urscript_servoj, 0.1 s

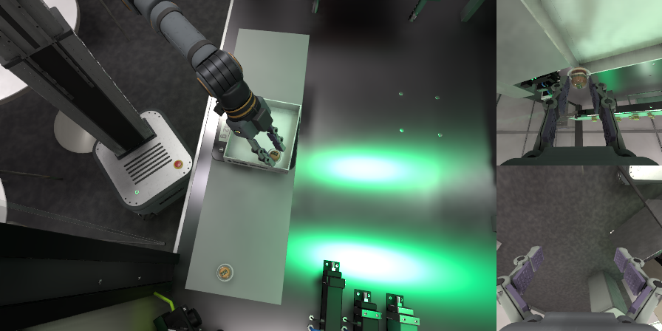R joints -19 84 89 84 -71 -1, 394 -548 174, 0 0 -100, 0 100 0, 106. L joints 7 12 93 1 -70 22, 575 323 102, 50 18 -85, -34 94 -1, 32. Torso joints 868. Camera 755 146 717, -29 17 -94, 59 81 -3
servoj([-0.3249, 1.4602, 1.5543, 1.4667, -1.2449, -0.0168]) # right
rq_move(0) # right
servoj([0.1288, 0.2179, 1.6255, 0.0250, -1.2290, 0.3818]) # left
rq_move(178) # left
set_torso([0.868])

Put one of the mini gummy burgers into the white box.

servoj([-0.3132, 1.4476, 1.5521, 1.4539, -1.2558, -0.0190]) # right
servoj([-0.0226, 0.3720, 1.7367, 0.1649, -1.1938, 0.4155]) # left
rq_move(186) # left
